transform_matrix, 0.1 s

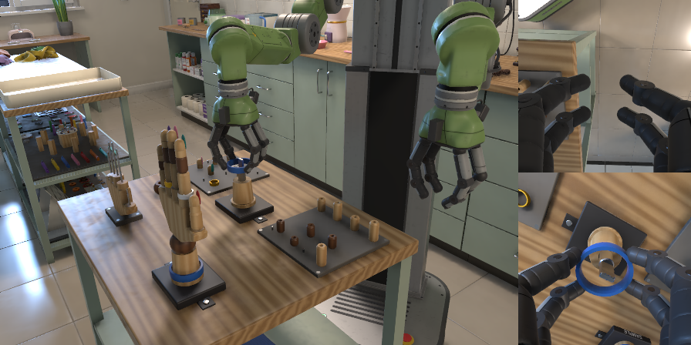R 454 -219 894, -2 1 -100, 2 100 1, 40, tips 19 -28 146, 18 28 146, -18 28 146, -18 -28 146. L 505 193 918, 0 -1 -100, 50 87 -1, 27, tips 19 22 147, 18 -22 147, -18 -22 147, -18 22 147. Base. Camera 1244 228 1269, -82 -41 -40, -43 90 -5
right matrix: -1.000 0.017 -0.019 0.454 0.017 1.000 0.009 -0.219 0.019 0.009 -1.000 0.894; gripper: 0.040; thumb: 0.019 -0.028 0.146; index: 0.018 0.028 0.146; middle: -0.018 0.028 0.146; ring: -0.018 -0.028 0.146
left matrix: -0.867 0.499 -0.002 0.505 0.499 0.867 -0.007 0.193 -0.002 -0.007 -1.000 0.918; gripper: 0.027; thumb: 0.019 0.022 0.147; index: 0.018 -0.022 0.147; middle: -0.018 -0.022 0.147; ring: -0.018 0.022 0.147
base: 0.000 0.000 0.000

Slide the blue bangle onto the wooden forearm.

right matrix: -1.000 0.017 -0.016 0.453 0.017 1.000 0.009 -0.218 0.016 0.009 -1.000 0.859; gripper: 0.026; thumb: 0.018 -0.012 0.141; index: 0.018 0.005 0.139; middle: -0.018 0.004 0.139; ring: -0.018 -0.004 0.139
left thumb: 0.019 0.021 0.147; middle: -0.018 -0.022 0.146; ring: -0.018 0.021 0.146
